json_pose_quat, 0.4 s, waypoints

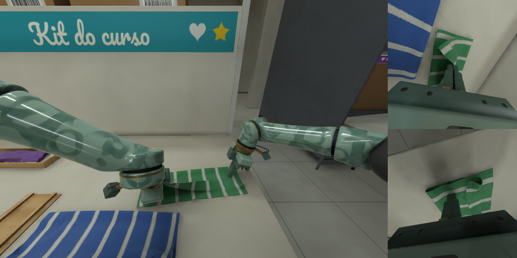R 653 -151 816, 1 27 -96, -100 -1 -1, 0. L 547 118 875, 53 11 -84, 82 19 54, 2. Base. Head 0 26. Camera 246 0 1219, 90 0 -44, 0 -100 0
{"right": {"position": [0.653, -0.151, 0.816], "rotation": [0.099, -0.703, 0.698, 0.094], "gripper": 0.000}, "left": {"position": [0.547, 0.118, 0.875], "rotation": [0.182, 0.600, 0.748, 0.218], "gripper": 0.002}, "base": [0.000, 0.000, 0.000], "head": [-0.001, 0.452]}

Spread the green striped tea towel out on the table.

{"right": {"position": [0.653, -0.151, 0.813], "rotation": [0.103, -0.702, 0.698, 0.095]}, "left": {"position": [0.547, 0.118, 0.892], "rotation": [0.201, 0.641, 0.707, 0.222], "gripper": 0.000}, "base": [0.000, -0.001, 0.000], "head": [-0.001, 0.454]}
